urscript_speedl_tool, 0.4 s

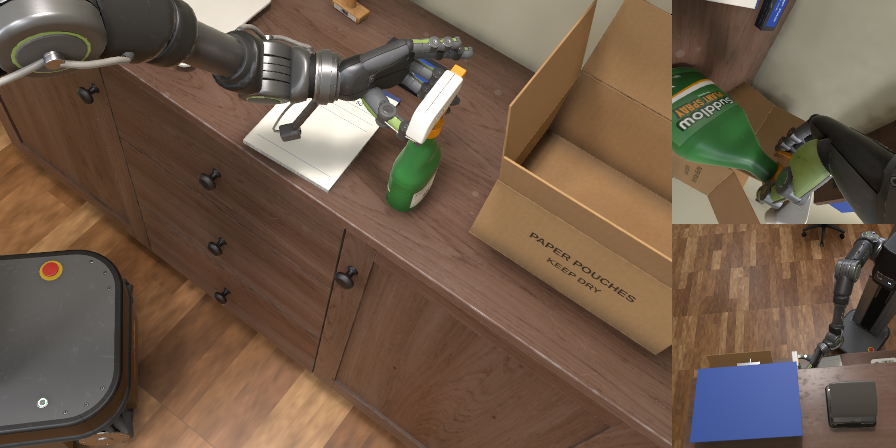R 188 631 542, 80 9 -59, 60 -8 80, 47, tips 19 4 113, 26 64 113, 7 71 117, -16 124 97, -36 109 82. Camera 805, 9 86 51, 99 -10 0

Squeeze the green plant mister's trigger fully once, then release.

speedl(in_tool([0.000, 0.000, 0.000, 0.00, 0.00, 0.00]), a=5)
rq_move(143)
set_thumb([0.000, -0.002, 0.000])
set_index([0.000, 0.000, 0.000])
set_middle([0.001, 0.059, 0.005])
set_ring([0.000, 0.000, 0.000])
set_little([0.000, 0.000, 0.000])
